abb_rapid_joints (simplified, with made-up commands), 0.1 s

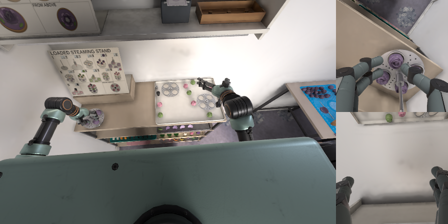R joints -18 19 140 3 -56 -73, 499 -269 1199, 91 0 -42, 0 100 0, 126, tips 0 -75 146, 12 74 147, -12 74 147. L joints -5 46 96 45 -84 -56, 418 469 984, 9 1 -100, -50 87 -3, 29, tips 0 23 145, 12 -23 147, -12 -22 147. Torso joints 918. Base. Camera 113 -3 1658, 44 -3 -90, -7 -100 0
T_ROB_R: MoveAbsJ [-17.8,18.9,139.6,2.9,-56.4,-73.0], v10, fine, tool0;
T_ROB_R: g_MoveTo 126.1;
T_ROB_R: Set_thumb [0.0,-74.9,145.6];
T_ROB_R: Set_index [11.5,73.7,146.7];
T_ROB_R: Set_middle [-11.5,73.7,146.7];
T_ROB_L: MoveAbsJ [-5.0,46.0,96.0,44.8,-84.1,-55.8], v10, fine, tool0;
T_ROB_L: g_MoveTo 28.6;
T_ROB_L: Set_thumb [0.0,23.3,145.2];
T_ROB_L: Set_index [11.5,-22.6,146.6];
T_ROB_L: Set_middle [-11.5,-22.1,146.7];
Set_torso [917.8];
Set_base [0.0,0.0,0.0];

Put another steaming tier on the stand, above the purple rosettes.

T_ROB_R: MoveAbsJ [-17.6,18.6,139.4,2.9,-56.5,-73.3], v20, fine, tool0;
T_ROB_R: Set_index [11.5,73.6,146.8];
T_ROB_R: Set_middle [-11.5,73.6,146.8];
T_ROB_L: MoveAbsJ [-7.5,46.7,99.3,45.3,-84.1,-53.3], v150, fine, tool0;
T_ROB_L: g_MoveTo 28.9;
T_ROB_L: Set_thumb [0.0,22.6,145.1];
T_ROB_L: Set_index [11.5,-23.0,146.5];
T_ROB_L: Set_middle [-11.5,-22.4,146.8];
Set_base [-0.1,0.0,0.0];
